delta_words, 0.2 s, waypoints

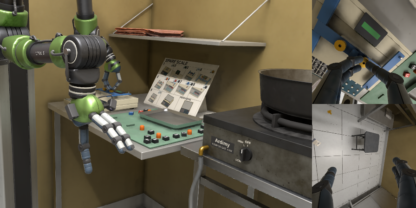R -99 275 690, 45 81 -38, 62 -58 -53, 126, tips 0 -75 146, 12 74 147, -12 74 147. L -224 314 1785, -1 100 1, 96 1 -28, 6, tips 0 12 143, 12 -10 145, -12 -13 145. Base. Camera 423, 1 21 98, 100 -5 0

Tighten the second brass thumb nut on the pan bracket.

R up 1 away 1 tipaway 0t500500500i500500500m500500500 L up 4 away 1 tipnear 1 cw 8 tipright 1 open 6t500505502i500495501m500497501 B500500500
